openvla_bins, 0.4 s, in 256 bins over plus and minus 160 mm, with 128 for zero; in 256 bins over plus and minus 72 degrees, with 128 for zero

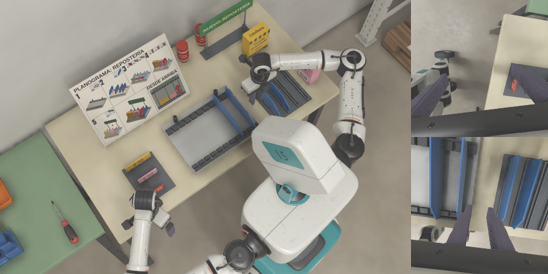R 196 -150 1918, 2 39 92, 82 -54 21, 30. L -170 285 1682, 3 39 92, -79 -55 26, 128. Base. Camera 1852, -3 -39 -92

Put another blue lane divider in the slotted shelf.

183 102 161 128 128 128 60 128 128 128 128 128 128 255 128 128 128
